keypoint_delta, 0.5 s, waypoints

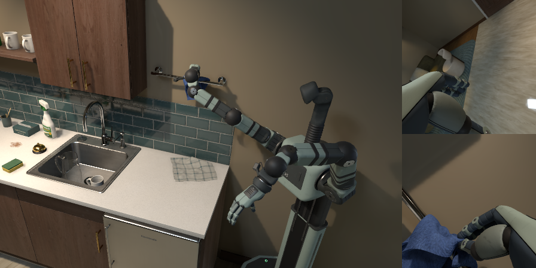R -5 557 1600, 7 73 68, 7 -68 73, 0, tips 9 35 103, 18 44 105, 4 48 107, -11 39 102. L 189 743 766, 0 100 0, 88 0 48, 81, tips 13 10 103, 18 -89 104, 3 -89 105, -11 -90 102. Camera 2086, 3 50 87, 100 -7 0

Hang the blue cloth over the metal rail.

R497554492498510486498512488t509535477i497478488m500484491r500500500 L500500500500500499500500499
